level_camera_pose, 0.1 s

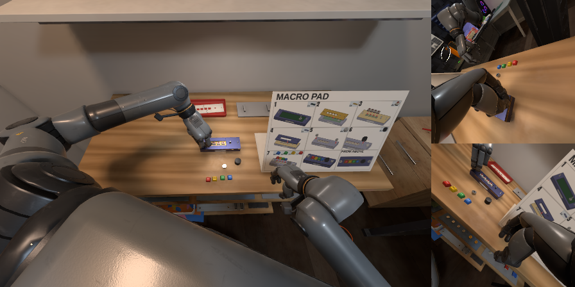R 213 543 188, 1 100 -5, -16 5 99, 31, tips 17 23 123, 26 71 125, 6 71 125, -13 40 67. L -59 554 373, 7 99 8, -72 -1 70, 0, tips 19 -41 122, 24 -52 123, 6 -58 123, -14 -43 56. Head 22 56. Camera 596, 0 83 56, 100 0 0
R553636297501600495484505599031t500500500i500500500m500500500r500500500 L485639343507599508428499570000t500500500i500500500m500500500r500500500 E500500

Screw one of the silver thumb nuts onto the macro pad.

Rt500501500r500499499 L486638344507599508447497585000t499497499m500501500r500501501
